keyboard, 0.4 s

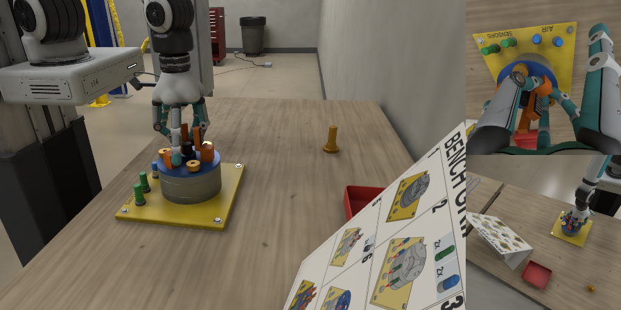R -116 281 628, 0 100 0, 95 0 32, 20, tips 0 -17 145, 101 -33 139, 9 16 145, -9 16 145, -102 -33 138. Base. Camera 392, -2 46 89, 100 4 0

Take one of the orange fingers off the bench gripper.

> r11 x15 index -6 2 3 middle 1 -1 1 ring -1 -1 0 little 5 2 3
